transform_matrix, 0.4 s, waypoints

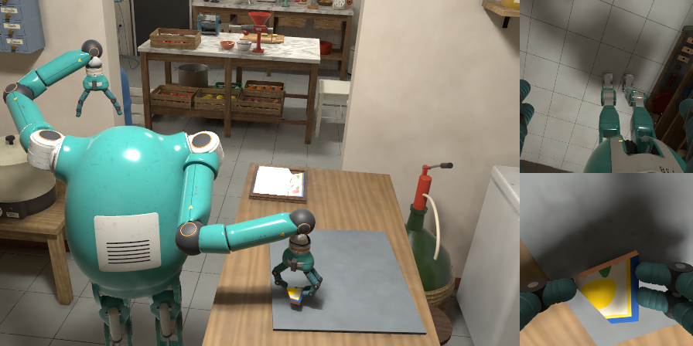R -360 -467 44, -1 0 -100, -53 -85 0, 46, tips 0 -32 130, 12 31 131, -12 31 131. L 420 128 314, 0 0 -100, 0 -100 0, 126, tips 0 75 145, 12 -74 147, -12 -74 147. Base. Camera -1420 -128 993, 87 -18 -46, -18 -98 4
right matrix: 0.847 -0.532 -0.005 -0.360 -0.532 -0.847 0.000 -0.467 -0.004 0.003 -1.000 0.044; gripper: 0.046; thumb: 0.000 -0.032 0.130; index: 0.012 0.031 0.131; middle: -0.012 0.031 0.131
left matrix: 1.000 0.000 0.001 0.420 0.000 -1.000 0.001 0.128 0.001 -0.001 -1.000 0.314; gripper: 0.126; thumb: 0.000 0.075 0.145; index: 0.012 -0.074 0.147; middle: -0.012 -0.074 0.147
base: 0.000 0.000 0.000

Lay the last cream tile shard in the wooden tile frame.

right matrix: 0.914 -0.407 -0.003 -0.302 -0.407 -0.914 0.003 -0.483 -0.004 -0.001 -1.000 0.057; gripper: 0.031; thumb: 0.000 -0.026 0.127; index: 0.012 0.025 0.129; middle: -0.012 0.025 0.129
left matrix: 1.000 0.000 0.005 0.420 0.000 -1.000 -0.001 0.128 0.005 0.001 -1.000 0.314
